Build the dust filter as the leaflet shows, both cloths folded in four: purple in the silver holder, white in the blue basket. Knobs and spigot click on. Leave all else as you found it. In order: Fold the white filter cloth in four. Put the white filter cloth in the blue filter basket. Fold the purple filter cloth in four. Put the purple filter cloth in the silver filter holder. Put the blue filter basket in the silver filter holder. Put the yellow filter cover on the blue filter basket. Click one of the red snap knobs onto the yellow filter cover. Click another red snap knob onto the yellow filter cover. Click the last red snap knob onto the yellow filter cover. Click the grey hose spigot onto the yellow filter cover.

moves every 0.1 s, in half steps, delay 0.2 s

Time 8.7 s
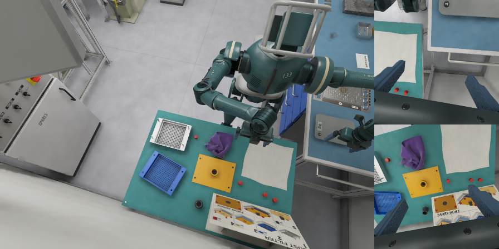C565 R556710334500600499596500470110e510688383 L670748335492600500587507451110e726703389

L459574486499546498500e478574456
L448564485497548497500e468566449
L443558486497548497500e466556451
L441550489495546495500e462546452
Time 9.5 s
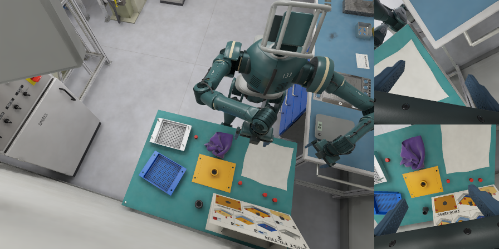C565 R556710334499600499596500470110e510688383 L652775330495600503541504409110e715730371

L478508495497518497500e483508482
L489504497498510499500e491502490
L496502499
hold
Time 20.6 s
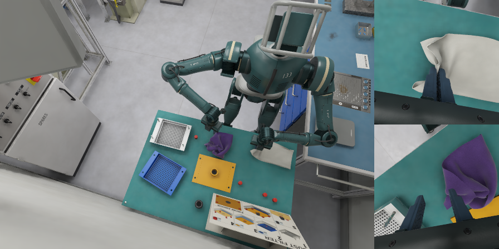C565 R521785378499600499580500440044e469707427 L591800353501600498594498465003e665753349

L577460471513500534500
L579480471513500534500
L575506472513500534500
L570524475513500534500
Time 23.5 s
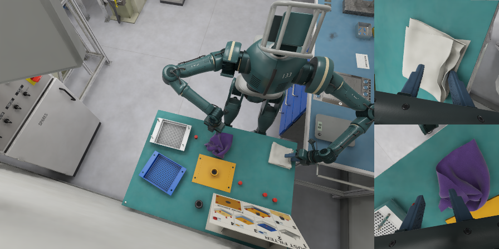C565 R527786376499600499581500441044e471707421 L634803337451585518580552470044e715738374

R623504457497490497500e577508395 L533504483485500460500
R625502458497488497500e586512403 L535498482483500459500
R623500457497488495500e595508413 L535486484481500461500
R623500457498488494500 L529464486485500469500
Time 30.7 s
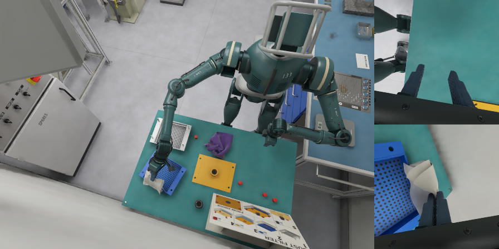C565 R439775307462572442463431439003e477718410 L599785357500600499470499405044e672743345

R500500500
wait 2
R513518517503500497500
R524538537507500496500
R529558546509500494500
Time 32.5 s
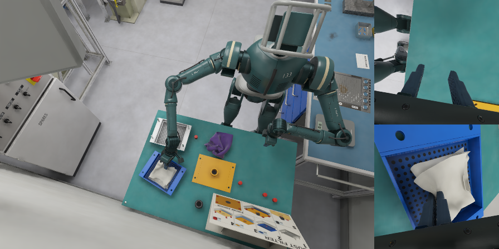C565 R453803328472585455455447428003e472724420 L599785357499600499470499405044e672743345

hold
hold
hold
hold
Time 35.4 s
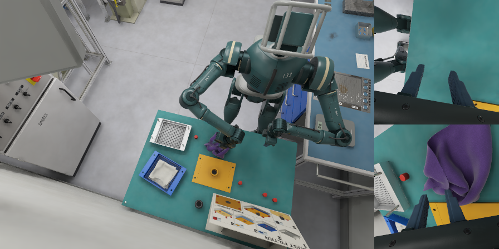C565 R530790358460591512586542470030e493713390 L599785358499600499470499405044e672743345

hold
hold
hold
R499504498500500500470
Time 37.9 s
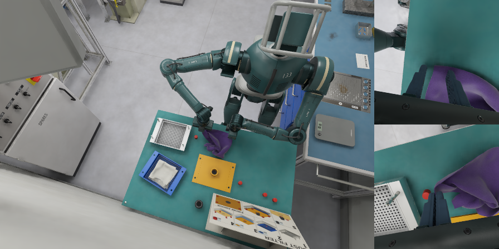C565 R508788380499600499596501471002e467713439 L554807376499600500470500405035e626753354

L502508499
hold
hold
R500500500 L502508499502500499465
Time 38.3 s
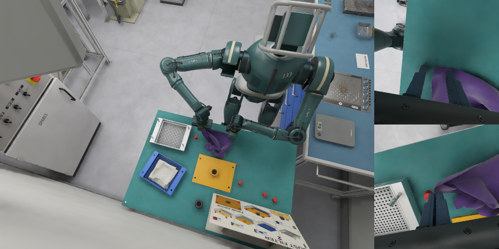C565 R508788381499600499596500471002e467713440 L554808376499600499470499405035e626753354

hold
hold
hold
hold
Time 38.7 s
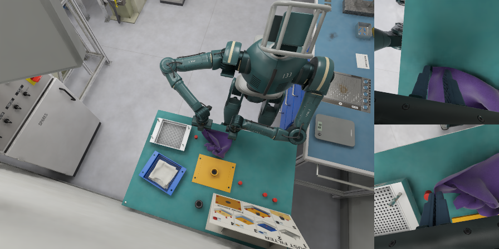C565 R508788381499600499596500471002e467713440 L554808375498600499470498405020e626753354

hold
hold
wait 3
R499492502502518499500 L504486499502500499500
R499484504504538499500 L504462493502500501500
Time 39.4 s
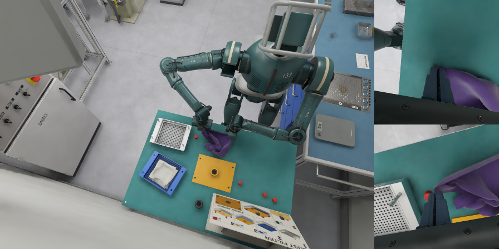C565 R508788381499600499596500471002e467713440 L554808376498600499470499405002e626753354

R499474504503558497500e500488506 L501430487503500505500e504488491
R500468506505570497500 L498412484504498507500e506462476
R500466506505576497500 L498400484502498508500
R500466506505578495500 L499394482502500508500
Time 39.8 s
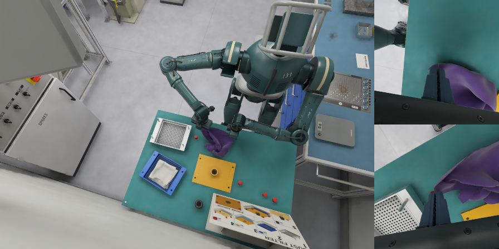C565 R508784381501600501582500443002e467712441 L554798374496600502470500405002e627751352

R499466504503578495500 L500394484504502507500
R499466504503578495500 L502396483502500508500e507434471
R501466502502578493500 L506396482502500506500e508420469
R502466501502578493500 L512396482e511408470
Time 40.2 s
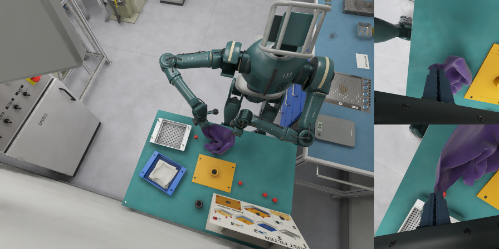C565 R508777383505600502540500408002e466710444 L554776371490599504470500405002e628742347

R502466501500580494500 L514398484e514404476
R502460501499574496500 L519400485e520402480
R505430497499548498500e501484510 L529402484e529404486
R509398494e501470489 L543408482e543420489
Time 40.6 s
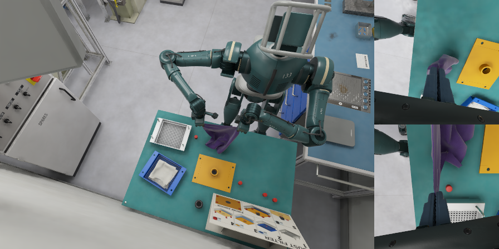C565 R509769383511599499484500401002e466710449 L556755367488599504470500405002e630723341

R515378488e503458472 L566422476e565422489
R526384487503500503500e505458457 L588444474e584450490
R547400483 L605464474e599476492
R572424481 L615484474e602502496
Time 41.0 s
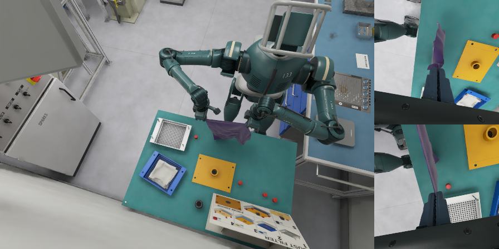C565 R513748381513599495471500404002e467705448 L565738364486599504470500405002e638706338

R592456480 L621498474e615500503
R604482480 L623504473e626488514
R611498483 L624506475
R615504482 L620506476
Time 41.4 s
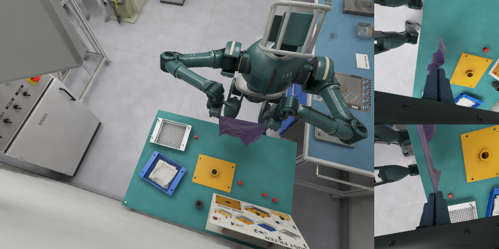C565 R531734376513599496471500404002e470694433 L585734360485599504470499405002e659703337

R619506481e570456397 L618506477
R620506478e581456400 L614508478
R621504480e587464408 L609506481
R615506482e590472418 L597506484
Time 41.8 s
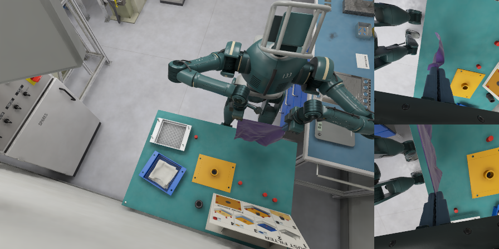C565 R556734372511599497470501405002e481686411 L608735355487599504470500405002e683704343

R595506485 L577506488
R571504487 L554504492
R540502494 L526502497
L508500500
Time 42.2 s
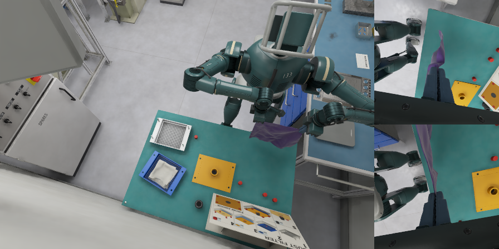C565 R578735368510599497470501405002e498679395 L627736352488599504470500405002e702707354

R502500499 L500500500
hold
hold
hold
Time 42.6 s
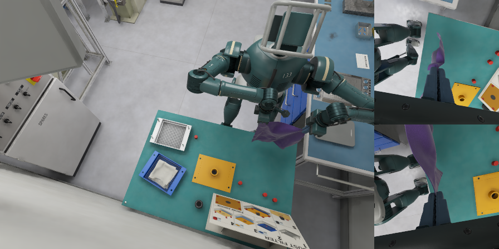C565 R581735368511599497470500404002e503679392 L629736352488599504470500405002e705708356

hold
hold
hold
hold
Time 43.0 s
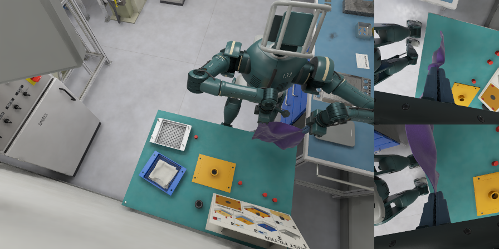C565 R581735368511599497471500404002e503679392 L629736352488599504470500405002e705708356

hold
hold
hold
hold
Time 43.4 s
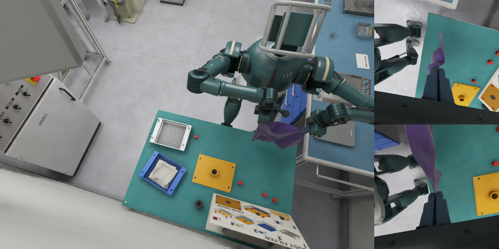C565 R581735368511599497471500404002e503679392 L629736352488599504470500405002e705708356

hold
hold
hold
hold
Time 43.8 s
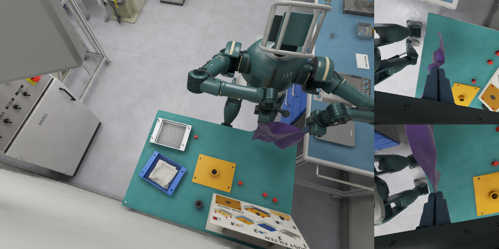C565 R581735368511599497471500404002e503679392 L629736352488599504470500405002e705708356

hold
hold
hold
hold
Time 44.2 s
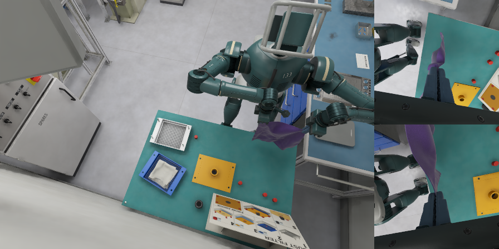C565 R581735368511599497471500404002e503679392 L629736352488599504470500405002e705708356

hold
hold
hold
hold
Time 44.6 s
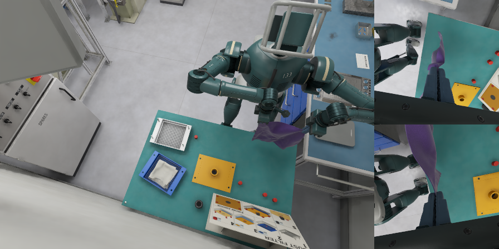C565 R581735368511599497471500404002e503679392 L629736352488599504470500405002e705708356

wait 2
R509514512 L519506507
R518530520 L535514514501500502500
R516552514 L535538514
R509570494 L519562503
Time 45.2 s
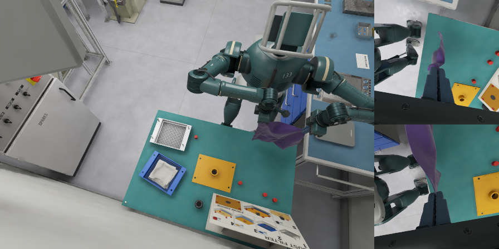C565 R582736368511599497471500404002e503679391 L630736352488599504470500405002e706708357

R494584470 L501580479
R485586452 L488588456
R481584443e500544484 L483588443
R482578439 L482582439
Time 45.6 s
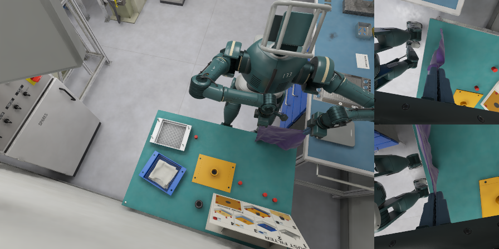C565 R583749368511599497471501404002e505685387 L634747353487599504470500405002e712713364

R480574431 L480576433e477522477
R476570426 L476574426
R477568421 L475570420
R477566421 L475568420
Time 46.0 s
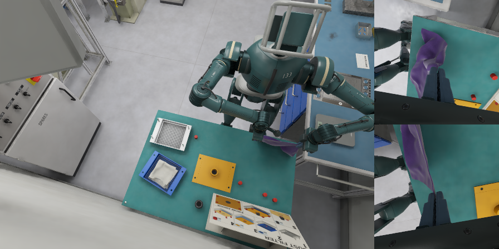C565 R580766355511599498471501404002e505695383 L630765340487599505470501405002e708719360

R477566421 L476566419
R477562421 L476566419
R477556423 L476558419
R478550425 L475552420
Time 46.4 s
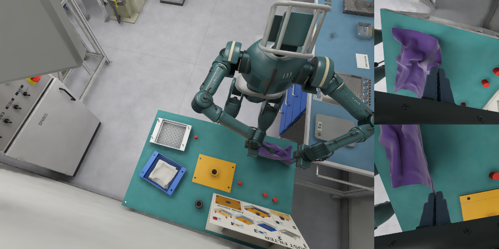C565 R574780339511599498471501404002e508705380 L625780324487599505470501405002e700725353

R478542425 L475542420
R476534426 L475536422
R478518431 L479520429e445502473
R483504444 L482506441
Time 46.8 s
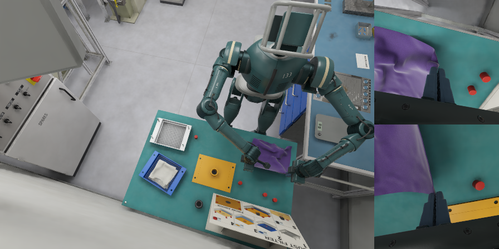C565 R570791323511599498471501404002e514714377 L620791308487599505470501405002e689730347

R491494465 L488496464
L494496487
hold
hold
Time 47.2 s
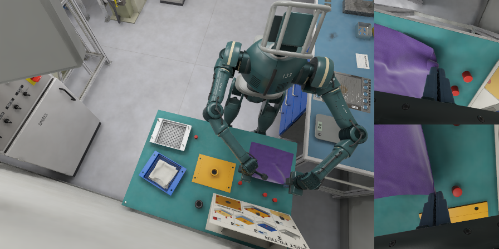C565 R566793312511599497471501404002e520719374 L617794296487599504470500405002e680730343

hold
R508482523498502501500 L507484519498500501500
R516462545495502503500 L517466541494500502500
R524452568491502505500e457440516 L527454563490500501500e541490514
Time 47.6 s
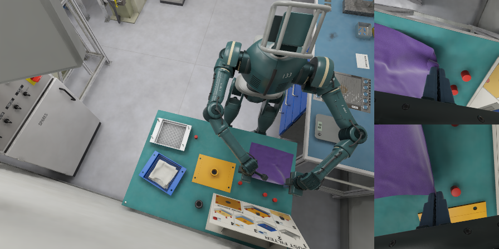C565 R566793312511599497470500404002e521719374 L617793296487599504470500405002e679730343

R532456581489502505500 L533458576488502501500e579480539
R533468586488502507500 L535468584485502504500e585476548
R536478590486504510500 L538478587483502505500
R538494587486504508500 L537496583484502502500
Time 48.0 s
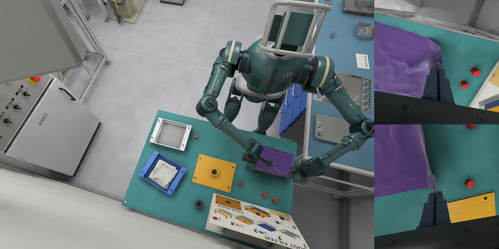C565 R572784326507599489469492405002e513708377 L622785310486599496469492405002e692727349

R537512583488502507500 L536516579486502502500
R535528576489502507500 L532530574486502502500
R531536570489504507500 L531538568486502502500
R529542569489504505500 L528544565488502501500
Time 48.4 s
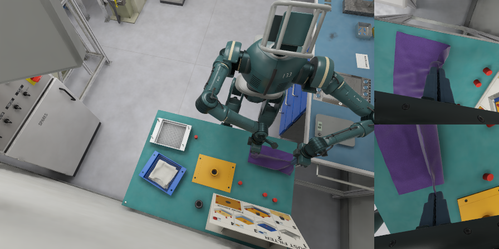C565 R580784344501598479468481407002e512701378 L630785327484597484468480407002e707725360

R526546566489502505500 L525546562488502501500
R518552551491502505500e541528485 L515550548492502502500
R507556533495502503500 L504554530494500502500
R499556519497500503500 L496556516
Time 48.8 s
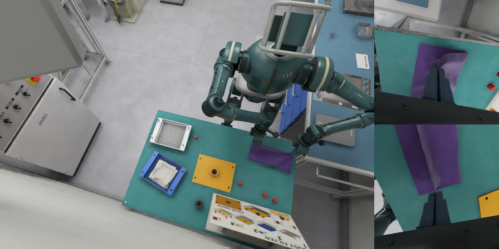C565 R585793358497596471468472410002e519704375 L635794340483595475467471410002e715725369

R495550514 L494550510e489514490
R496532507 L497530505
R499512502
hold
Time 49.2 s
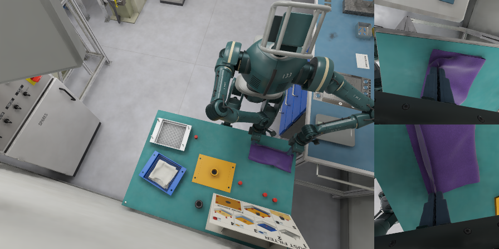C565 R585804362495595469468469410002e524711373 L635805343483595474468469410002e715729370

hold
R500500500500500500540
R500500500500500500540
R500500500500500500538
L500500500498502501500
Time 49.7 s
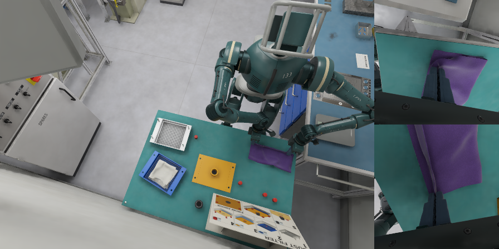C565 R585805362495595469468469410006e524712373 L635805343482595474468469410002e715729370

hold
hold
hold
hold
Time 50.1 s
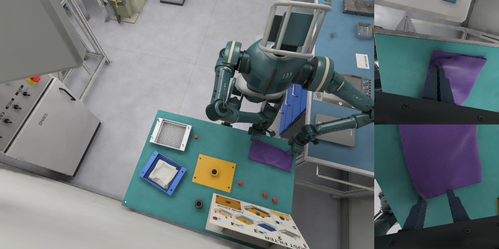C565 R585805362495595469468469410042e524712373 L635805343482595473467469411002e715729370

hold
hold
R501496502502500499500
R505484509510500499500
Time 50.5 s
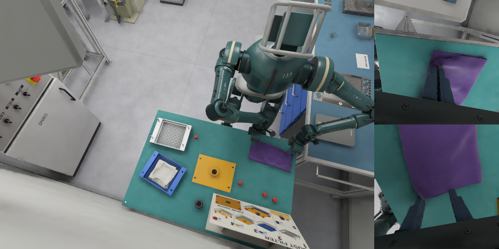C565 R585805362495595469468469410044e524712373 L635805343482595473467469411002e715729370

R502470516524498498500
R494454510543496497500
R478446502550486495500
R452454498534460497500
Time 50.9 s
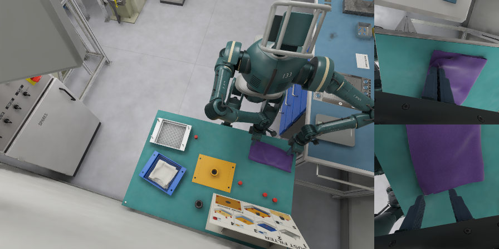C565 R585800364496598481468480407044e523710373 L635805343482595473467469411002e715729370

R424470502512436499500 L500500500499500496500
R410480503502424501500 L500500500496500486500
R407482500500422500500 L500498500491500475500
R407482500500422500500 L501496498486498464500
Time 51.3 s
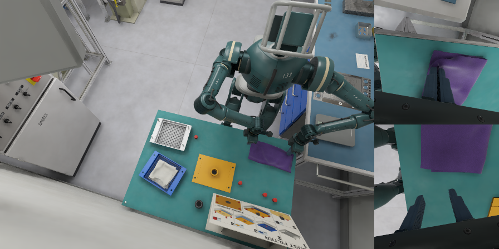C565 R574792364499600500500500400044e510704379 L635805343484595473466469411002e715729370

R405484500501422502500 L501494498484500457500
R407484502501424502500 L500494500484500457500
R415484500500430500500 L500494500485500460500
R432486500500444500500e457488549 L502494499487500466500
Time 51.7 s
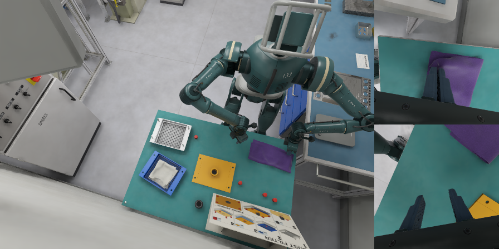C565 R554788365499600499553500415044e494700390 L635804343508593464458471414002e706735362

R453492502501462502500e475488531 L502494499491500475500
R477496500501480502500 L500496500495500489500
hold
L500500500500500500500
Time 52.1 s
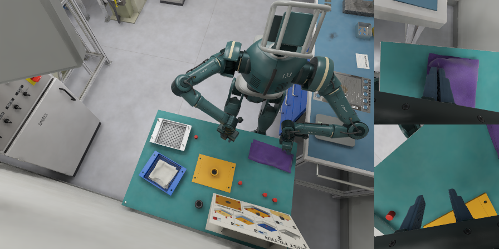C565 R542786365500600499579500439044e485698400 L635803343527586457453473416002e694742355

hold
L499500498500500500540
L499500498500500500540
L500500500500500500536
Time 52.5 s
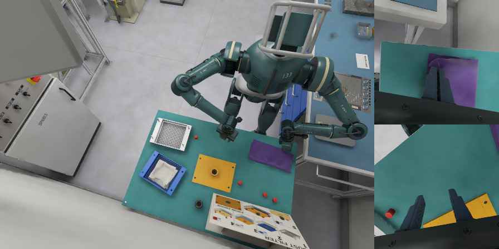C565 R541786365499600499580500440044e484697401 L635803343528586457453473416003e693742354

hold
hold
hold
hold
